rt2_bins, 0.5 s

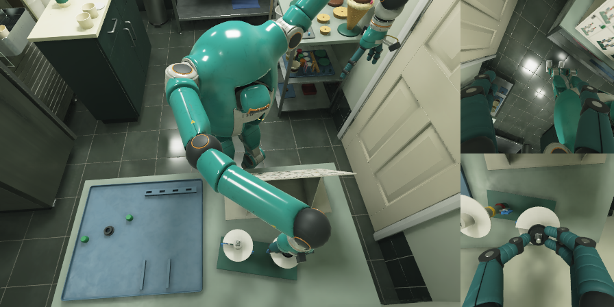R 620 -254 245, 0 0 -100, 50 87 0, 21, tips 0 -19 145, 12 19 146, -12 19 146. L 300 321 360, 0 0 -100, 0 -100 0, 126, tips 0 75 145, 12 -74 147, -12 -74 147. Base. Camera 636 -428 939, -44 26 -86, 56 83 -3

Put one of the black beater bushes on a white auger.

0 128 128 127 128 128 128 242 128 128 128 128 128 128 128 128 128 128 128 128 128 128 128 0 128 128 128 128 128 128 128 128 128 128 128 128
